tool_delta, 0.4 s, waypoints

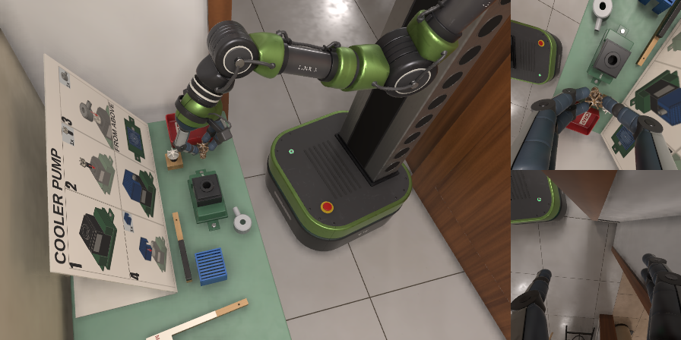R -123 910 960, 0 100 0, -89 0 -46, 126, tips 0 -75 146, 12 74 147, -12 74 147. L -56 716 478, 1 100 0, -80 0 -60, 17, tips 0 17 145, 12 -17 147, -12 -16 146. Camera 1624, 7 86 51, 100 -8 0

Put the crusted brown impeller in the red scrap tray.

R500500500500500500500 L401450527500499531486t500491497i500509497m500508497
